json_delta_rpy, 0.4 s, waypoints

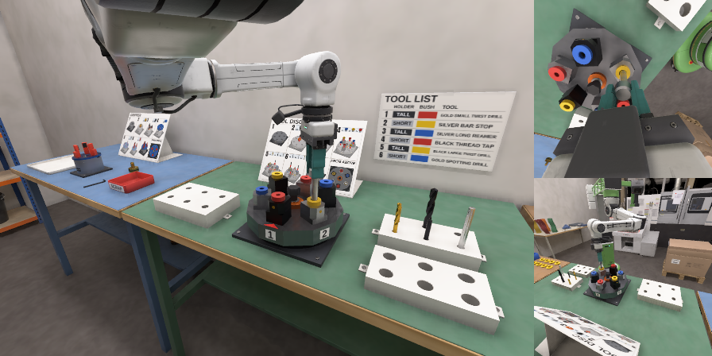R 717 -237 209, 0 0 -100, -100 9 0, 29. Base. Camera 188 6 415, 91 -21 -36, -24 -97 -4

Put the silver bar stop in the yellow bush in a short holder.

{"arm": {"position": {"x": 0.0, "y": 0.3, "z": -29.6}, "grip": 0.01}, "base": {"forward": -0.1, "left": -0.1, "turn_left": 0.0}}
